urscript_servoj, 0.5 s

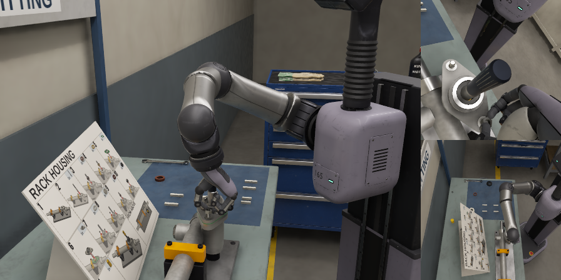R joints 118 15 72 85 -48 -88 -93, 441 26 148, 33 -22 -92, -86 34 -39, 3, tips 15 27 91, 15 48 92, 5 37 54, -8 36 48. Torso joints 734. Base. Camera 782 759 572, -41 -86 -31, -90 43 -1
servoj([2.0589, 0.2690, 1.2543, 1.4874, -0.8422, -1.5388, -1.6294])
rq_move(245)
set_thumb([0.015, 0.027, 0.091])
set_index([0.015, 0.048, 0.092])
set_middle([0.005, 0.037, 0.054])
set_ring([-0.008, 0.036, 0.048])
set_torso([0.734])
set_base([0.000, 0.000, 0.0000])

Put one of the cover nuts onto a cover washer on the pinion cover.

servoj([2.0555, 0.2695, 1.2505, 1.4911, -0.8450, -1.5326, -1.6293])
rq_move(254)
set_thumb([0.015, 0.031, 0.089])
set_index([0.016, 0.044, 0.089])
set_ring([-0.008, 0.035, 0.049])
set_base([0.000, 0.000, 0.0004])
